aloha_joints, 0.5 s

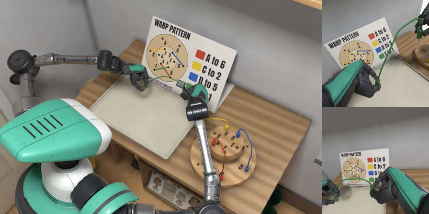R joints 89 45 -53 106 -104 63 -109, 582 -36 256, -1 71 -70, 100 2 1, 2, tips 16 35 124, 16 59 125, 6 45 63, -10 43 56, -22 42 50. L joints 127 66 -99 120 82 -62 67, 531 156 177, 0 -33 -94, -100 -3 1, 3, tips 15 -35 123, 16 -59 125, 7 -45 62, -10 -43 56, -22 -42 51. Torso joints 158. Base. Camera -52 -639 1356, 38 45 -80, 72 -69 -5
[2.219, 1.160, -1.736, 2.101, 1.423, -1.077, 1.163, 0.03, 0.015, -0.035, 0.123, 0.016, -0.059, 0.125, 0.007, -0.045, 0.062, -0.010, -0.043, 0.056, -0.022, -0.042, 0.051, 1.555, 0.794, -0.916, 1.858, -1.822, 1.106, -1.903, 0.02, 0.016, 0.035, 0.124, 0.016, 0.059, 0.125, 0.006, 0.045, 0.063, -0.010, 0.043, 0.056, -0.022, 0.042, 0.050, 0.158, 0.000, 0.000, 0.000]

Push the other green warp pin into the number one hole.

[2.191, 1.131, -1.721, 2.208, 1.388, -0.910, 1.414, 0.00, 0.016, -0.043, 0.120, 0.017, -0.050, 0.121, 0.007, -0.044, 0.063, -0.011, -0.043, 0.055, -0.021, -0.041, 0.052, 1.509, 0.960, -0.799, 1.904, -1.645, 1.099, -1.982, 0.00, 0.017, 0.050, 0.119, 0.018, 0.044, 0.119, 0.006, 0.045, 0.063, -0.011, 0.043, 0.055, -0.021, 0.041, 0.051, 0.157, 0.000, 0.000, 0.000]
